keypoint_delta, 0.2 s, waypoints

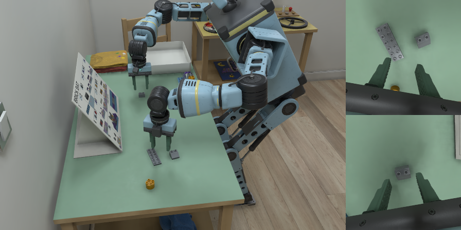R -170 839 1450, 0 100 0, -99 0 -12, 49. L -55 810 959, 0 100 1, 96 1 -29, 48. Base. Camera 893, -1 57 82, 100 1 0

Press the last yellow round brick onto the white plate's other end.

R500500500 L480507441499500494501500501 B500500500
